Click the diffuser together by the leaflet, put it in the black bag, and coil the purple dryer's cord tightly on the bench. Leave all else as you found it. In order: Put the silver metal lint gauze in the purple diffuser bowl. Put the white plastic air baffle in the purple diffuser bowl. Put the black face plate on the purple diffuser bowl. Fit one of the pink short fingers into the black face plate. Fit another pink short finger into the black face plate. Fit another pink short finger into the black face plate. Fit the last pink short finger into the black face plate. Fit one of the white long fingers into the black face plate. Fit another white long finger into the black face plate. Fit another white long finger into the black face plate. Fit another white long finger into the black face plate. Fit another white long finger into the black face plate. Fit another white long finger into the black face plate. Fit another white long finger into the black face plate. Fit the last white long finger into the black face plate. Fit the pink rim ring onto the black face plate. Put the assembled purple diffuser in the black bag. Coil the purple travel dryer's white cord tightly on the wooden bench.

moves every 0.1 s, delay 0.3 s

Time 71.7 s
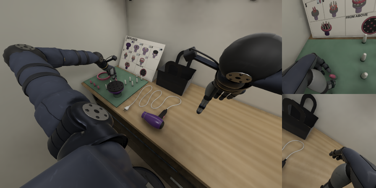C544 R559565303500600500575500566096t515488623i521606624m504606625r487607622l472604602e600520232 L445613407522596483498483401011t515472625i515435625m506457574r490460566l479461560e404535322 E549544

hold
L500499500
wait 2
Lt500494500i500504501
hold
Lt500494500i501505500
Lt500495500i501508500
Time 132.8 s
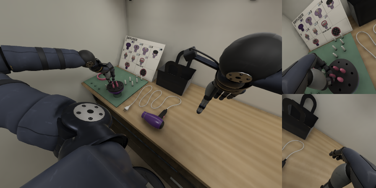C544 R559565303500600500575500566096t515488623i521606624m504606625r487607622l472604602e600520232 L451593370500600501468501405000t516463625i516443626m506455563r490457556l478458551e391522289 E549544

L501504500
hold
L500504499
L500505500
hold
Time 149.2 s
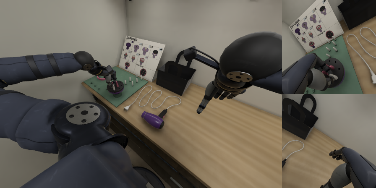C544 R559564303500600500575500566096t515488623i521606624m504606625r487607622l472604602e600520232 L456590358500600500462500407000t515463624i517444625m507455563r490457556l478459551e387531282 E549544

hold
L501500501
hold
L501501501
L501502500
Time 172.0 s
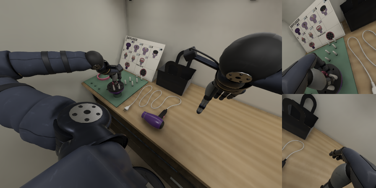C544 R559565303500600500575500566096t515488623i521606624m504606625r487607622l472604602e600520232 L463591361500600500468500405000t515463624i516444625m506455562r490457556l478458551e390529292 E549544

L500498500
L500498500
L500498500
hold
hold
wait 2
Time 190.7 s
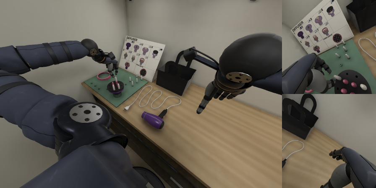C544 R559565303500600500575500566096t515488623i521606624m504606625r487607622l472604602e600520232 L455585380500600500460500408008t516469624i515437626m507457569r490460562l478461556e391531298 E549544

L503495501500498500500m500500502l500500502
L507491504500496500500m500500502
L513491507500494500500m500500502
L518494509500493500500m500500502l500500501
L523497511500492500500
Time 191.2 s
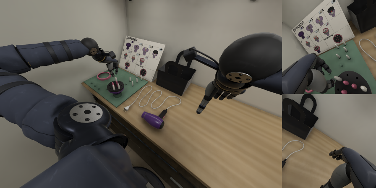C544 R559565303500600500575500566096t515488623i521606624m504606625r487607622l472604602e600520232 L456584380500600500462500408008t515469624i515436626m506457571r490460566l479461558e391531298 E549544

L525499513500491500500
L526501513500491500500
L526503513501491500500
L524505512501490500500
L522508511500490500500
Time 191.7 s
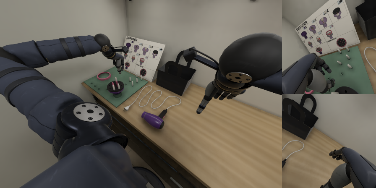C544 R559565303500600500575500566096t515488623i521606624m504606625r487607622l472604602e600520232 L467581386500600500476500403008t515469624i515436626m506457574r490460566l479461560e396532310 E549544

L518512509500491500500
L513517507500491500500
L508522504500491500500
L505525502501491500500
L503526501500491500500
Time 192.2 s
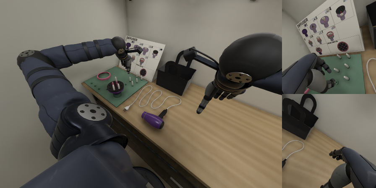C544 R559565303500600500575500566096t515488623i521606624m504606625r487607622l472604602e600520232 L478586392500600500493500400008t515469624i515436626m506457574r490460566l479461560e405540326 E549544

L502525500500491500500
L501525500
L501524500
L501519500
L500512500
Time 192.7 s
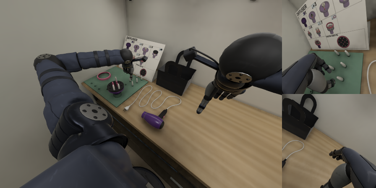C544 R559565303500600500575500566096t515488623i521606624m504606625r487607622l472604602e600520232 L480600393500600500510500401008t515469624i515436626m506457574r490460566l479461560e410546331 E549544

L500505500
hold
hold
L500502500
L501505500
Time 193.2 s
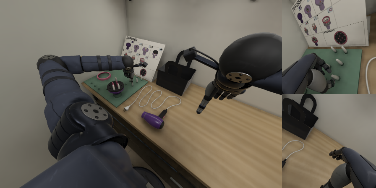C544 R559565303500600500575500566096t515488623i521606624m504606625r487607622l472604602e600520232 L481607393500600500510500401008t515469624i515436626m506457574r490460566l479461560e411547332 E549544

L501506499
L501505499
L501504500
hold
L500501500
hold
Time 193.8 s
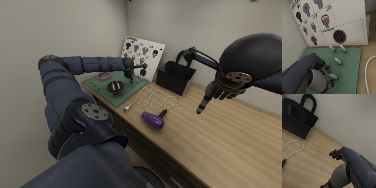C544 R559565303500600500575500566096t515488623i521606624m504606625r487607622l472604602e600520232 L481609393500600500510500401008t515469624i515436626m506457574r490460566l479461560e411548333 E549544

hold
hold
Lt500495500i500506500
hold
Lt500495500i501506500
Lt500496500i501507500
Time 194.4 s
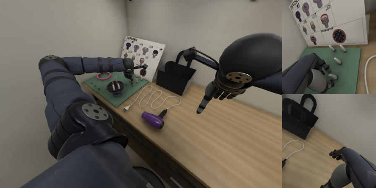C544 R559565303500600500575500566096t515488623i521606624m504606625r487607622l472604602e600520232 L481610393500600500510500401008t515469624i515437626m506457574r490460566l479461560e411548333 E549544

Lt500496500i501506500
Lt501497499i501505498
Lt501492497i501508496m500500498r500500497l500500498
Lt501491496i501507496m500500497l501500497
Lt501490497i501508497m500500497r500500497
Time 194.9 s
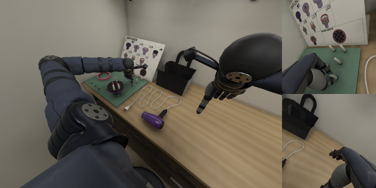C544 R559565303500600500575500566096t515488623i521606624m504606625r487607622l472604602e600520232 L481610393500600500510500401000t515464625i516444627m506457574r490460566l479461560e411548333 E549544

Lm500500497r500500497l501499497
Lt501492498m500500497r500500497
Lm500500497r500500497l500500498
Lm500500497r500500497l500500498
hold
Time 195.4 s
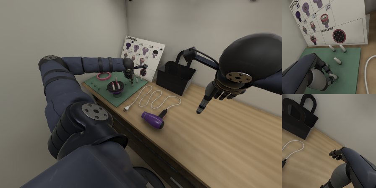C544 R559565303500600500575500566096t515488623i521606624m504606625r487607622l472604602e600520232 L481610393500600500510500401000t515462624i516445625m506457570r490460562l479460556e411548333 E549544

Lm500500497r500499497l500499498
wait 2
L500494500m500499498r499499499l500499499
L500487500500499500500
L500480499
L499475498500498500500m500499499r500498499l500500499
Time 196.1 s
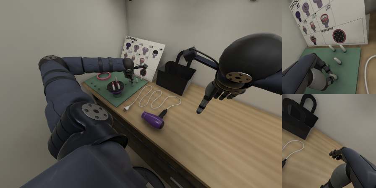C544 R559565303500600500575500566096t515488623i521606624m504606625r487607622l472604602e600520232 L481610393500600500510500401000t515462624i516445625m507456565r490459557l479459552e411548333 E549544

L498471497500497500500
L498470496500496500500
L498470495500496501500
L499470495499496501500
L498469496499495500500
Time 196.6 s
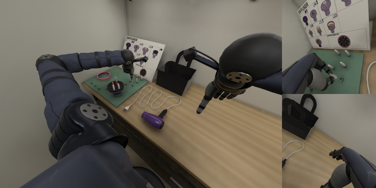C544 R559565303500600500575500566096t515488623i521606624m504606625r487607622l472604602e600520232 L481597392500600501514501401000t515462624i516445625m507455563r490457556l478458551e410547332 E549544

L497471495500495500500
L495476490500496500500
L492481485500496500500
L488487480500495500500
L485492476500495501500e487490486
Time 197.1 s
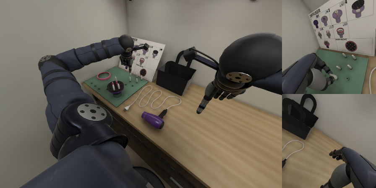C544 R559565303500600500575500566096t515488623i521606624m504606625r487607622l472604602e600520232 L479581389500600500522500403000t515462624i516445625m507455563r490457556l478458551e411548333 E549544

L484495474499495501500
L484496474499496500500
L485497475499496500500
L487499476500496500500
L490507482500497500500
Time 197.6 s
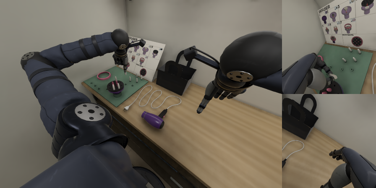C544 R559564303500600500575500566096t515488623i521606624m504606625r487607622l472604602e600520232 L472575377500600500531500405000t515462624i516445625m507455563r490457556l478458551e406542327 E549544

L493515488499498500500
L496519494
L498519498
L500516499
L500511500
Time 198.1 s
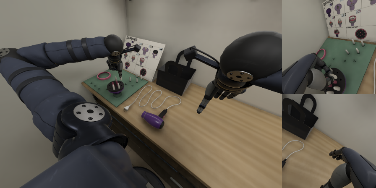C544 R559564303500600500575500566096t515488623i521606624m504606625r487607622l472604602e600520232 L466579368500600500536500407000t515462624i516445625m507455563r490457556l478458551e399536317 E549544

L500505500
hold
hold
L500502501
L500503502
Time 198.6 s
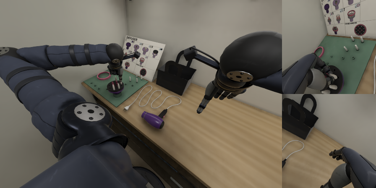C544 R559564303500600500575500566096t515488623i521606624m504606625r487607622l472604602e600520232 L466585367500600500536500407000t515462624i516445625m507455563r490457556l478458551e399535316 E549544

L500504502
L500503501
L500502500t502491497
hold
L500501500
hold
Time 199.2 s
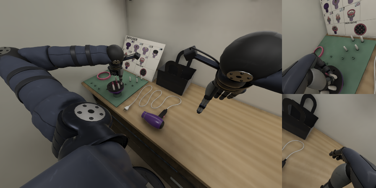C544 R559564303500600500575500566096t515488623i521606624m504606625r487607622l472604602e600520232 L466587368500600499536500407000t515462624i516445625m507455563r490457556l478458551e399535316 E549544

hold
hold
L500500499t502491497i502509497
L500502499
L500503500
L500504500i501510497
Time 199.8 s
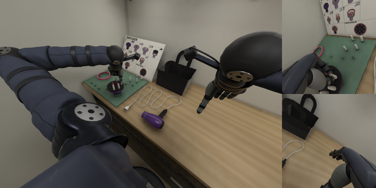C544 R559564303500600500575500566096t515488623i521606624m504606625r487607622l472604602e600520232 L466587368500600500536500407000t515462624i516445625m507455563r490457556l478458551e399535316 E549544

L500504500
L500504499
hold
L500503500
hold
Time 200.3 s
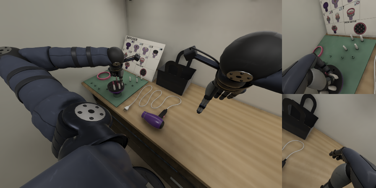C544 R559564303500600500575500566096t515488623i521606624m504606625r487607622l472604602e600520232 L466589368500600500536500407000t516462624i516445626m507455563r490457556l478458551e399535316 E549544

L500502500
L501501498
hold
L500501500
L499500501
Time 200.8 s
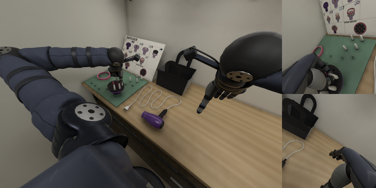C544 R559564303500600500575500566096t515488623i521606624m504606625r487607622l472604602e600520232 L466589368500600500536500407000t516461624i516445626m507455563r490457556l478458551e399534316 E549544

hold
hold
L501499501
L501501501
hold
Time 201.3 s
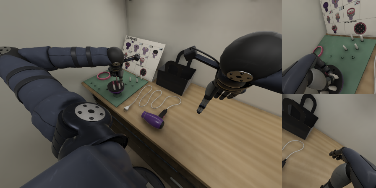C544 R559564303500600500575500566096t515488623i521606624m504606625r487607622l472604602e600520232 L466589368500600500536500407000t516461624i516445626m507455563r490457556l478458551e399534316 E549544

L500503500
Lt500492498i502511496
L500502500
L500503500
hold
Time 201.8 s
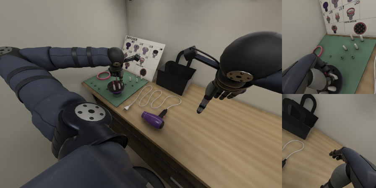C544 R559564303500600500575500566096t515488623i521606624m504606625r487607622l472604602e600520232 L466589368500600500536500407000t516461624i516445626m507455563r490457556l478458551e399535317 E549544

L500503499
L500504499
L500504500
L500504500
L500505500
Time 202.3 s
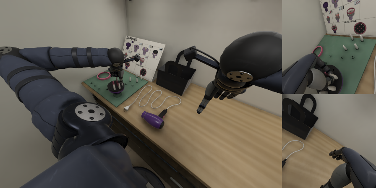C544 R559564303500600500575500566096t515488623i521606624m504606625r487607622l472604602e600520232 L466590368500600500536500407000t515462624i517446626m507455563r490457556l478458551e399535317 E549544

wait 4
L500504500
hold
hold
hold
L500502500
L500502499
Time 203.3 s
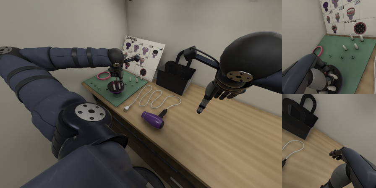C544 R559564303500600500575500566096t515488623i521606624m504606625r487607622l472604602e600520232 L466590369500600500536500407000t515462624i517446626m507455563r490457556l478458551e399535317 E549544

hold
L500501500t502491497
L499501501
L499501501
L500500501
L501500501
L501502501
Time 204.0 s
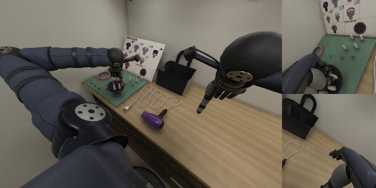C544 R559564303500600500575500566096t515488623i521606624m504606625r487607622l472604602e600520232 L466590368500600500536500407000t515462624i517446626m507455563r490457556l478458551e399534316 E549544

hold
L500503500
hold
L500503499
hold
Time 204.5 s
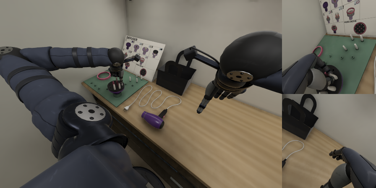C544 R559564303500600500575500566096t515488623i521606624m504606625r487607622l472604602e600520232 L466590369500600500536500407000t515462624i517446626m507455563r490457556l478458551e399535317 E549544

L501501499
hold
L501501499
L501500498
L500501498
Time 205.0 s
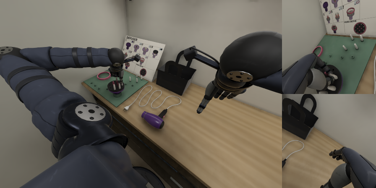C544 R559564303500600500575500566096t515488623i521606624m504606625r487607622l472604602e600520232 L466590368500600500536500407000t515462624i517446626m507455563r490457556l478458551e399535317 E549544

L500502499
L500503500
hold
hold
hold
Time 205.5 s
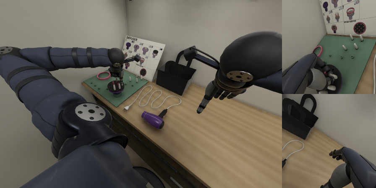C544 R559564303500600500575500566096t515488623i521606624m504606625r487607622l472604602e600520232 L466590368500600500536500407000t515462624i517446626m507455563r490457556l478458551e399535317 E549544

L499501499
L498501499
hold
L499500500
L499501500
L498502500
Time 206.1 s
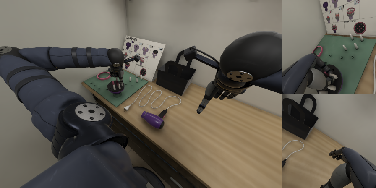C544 R559564303500600500575500566096t515488623i521606624m504606625r487607622l472604602e600520232 L466590368500600500536500407000t515462624i517446626m507455563r490457556l478458551e399534316 E549544

L499503500
Lt503491497
L501503500
L500502501
L499501501
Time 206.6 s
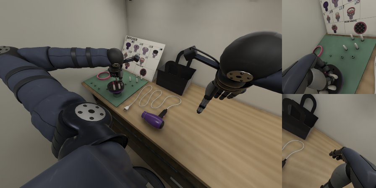C544 R559564303500600500575500566096t515488623i521606624m504606625r487607622l472604602e600520232 L466590368500600500536500407000t515462624i517446626m507455563r490457556l478458551e399534316 E549544

hold
L499503500
hold
hold
L500504500
L500503501
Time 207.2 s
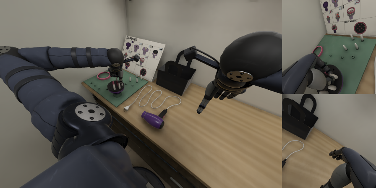C544 R559564303500600500575500566096t515488623i521606624m504606625r487607622l472604602e600520232 L466590368500600500536500407000t516463624i517446626m507455563r490457556l478458551e399534316 E549544

L499502501
hold
L499503500
hold
L500504500
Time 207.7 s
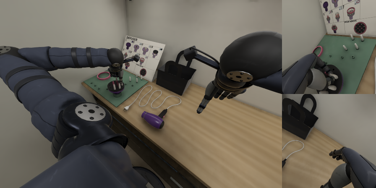C544 R559564303500600500575500566096t515488623i521606624m504606625r487607622l472604602e600520232 L466590369500600500536500407000t516463624i517446626m507455563r490457556l478458551e399534316 E549544

hold
L500503501
L500502501
L500503501
hold
L500504500
hold
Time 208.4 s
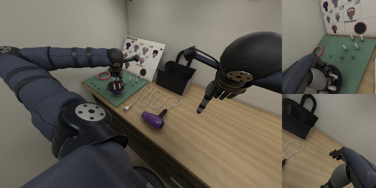C544 R559564303500600500575500566096t515488623i521606624m504606625r487607622l472604602e600520232 L466590369500600500536500407000t516463624i517446626m507455563r490457556l478458551e399534316 E549544

L500503500
L502502500
hold
L500503500
L500504500
hold
L500504500
